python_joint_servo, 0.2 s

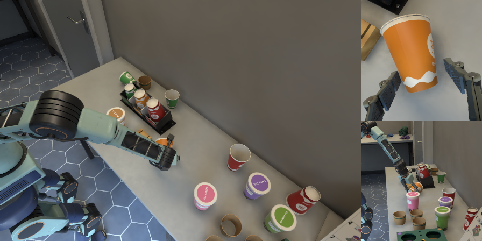R joints 56 59 14 85 24 41 -111, 509 -313 36, 33 33 -89, 70 -71 0, 89. Torso joints 405. Base. Camera 175 -659 915, 49 40 -78, 69 -72 6
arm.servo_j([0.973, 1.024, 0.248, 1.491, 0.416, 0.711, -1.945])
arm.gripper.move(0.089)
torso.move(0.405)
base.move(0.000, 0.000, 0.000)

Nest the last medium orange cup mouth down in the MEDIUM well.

arm.servo_j([1.012, 1.043, 0.277, 1.486, 0.432, 0.720, -1.984])
arm.gripper.move(0.059)
